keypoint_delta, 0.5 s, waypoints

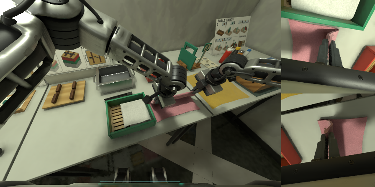R 293 376 346, -10 95 31, 30 32 -90, 4. L 81 377 281, -10 95 31, -30 -33 90, 5. Base. Head 0 49. Camera 453, 0 75 66, 100 0 0

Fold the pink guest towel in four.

R511538469496491515492492524 L508537470496492514493492524 B500500500
